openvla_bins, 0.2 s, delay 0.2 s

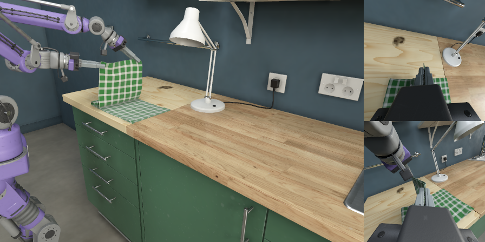R -355 -248 1172, 91 3 42, 31 62 -72, 3. L -221 -299 1294, 65 52 55, 68 -7 -73, 3. Camera 445, 0 -92 -39

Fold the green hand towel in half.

146 156 121 141 128 155 0 146 156 121 134 124 138 0
